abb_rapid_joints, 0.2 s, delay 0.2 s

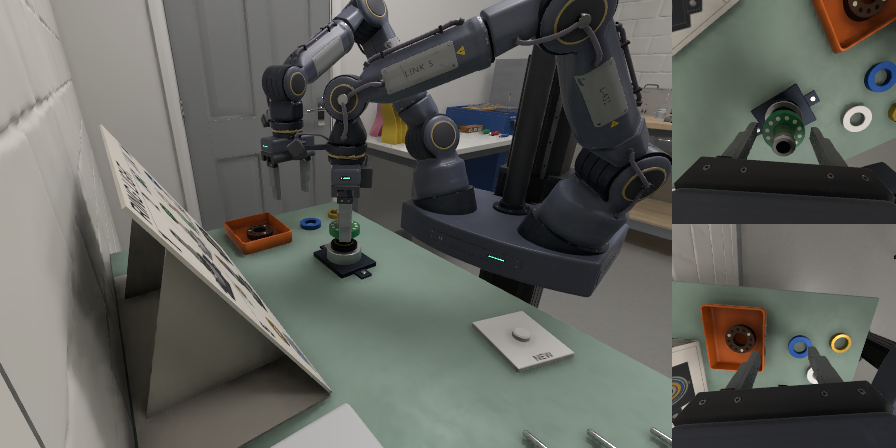R joints 26 20 22 100 -31 64 -81, 439 -314 972, -1 0 -100, -100 0 1, 68. L joints -36 54 8 73 -23 68 7, 462 -116 957, 1 0 -100, -72 -70 -1, 75. Torso joints 503. Base. Camera 875 302 1223, -62 -67 -41, -73 68 0
T_ROB_R: MoveAbsJ [26.4,19.8,22.4,99.8,-30.7,63.7,-80.8], vmax, fine, tool0;
T_ROB_R: g_MoveTo 67.8;
T_ROB_L: MoveAbsJ [-36.2,54.5,7.7,72.6,-23.2,68.4,7.0], vmax, fine, tool0;
T_ROB_L: g_MoveTo 74.9;
Set_torso [503.3];
Set_base [0.0,0.0,0.0];

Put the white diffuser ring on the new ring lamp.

T_ROB_L: MoveAbsJ [-37.0,52.4,8.2,69.7,-22.4,73.4,6.2], vmax, fine, tool0;
Set_base [0.1,0.0,0.0];
